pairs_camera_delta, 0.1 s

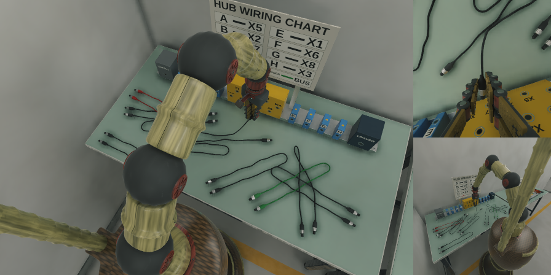R 190 -93 1129, 10 45 89, -71 -60 38, 14. Base. Camera 1923, -9 -45 -89

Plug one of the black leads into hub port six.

position x=-23 y=-16 z=+18 rotation rx=-1.1 ry=-7.3 rz=-13.6 grip=-6 | base forward=+0 left=+0 turn_left=+0.0
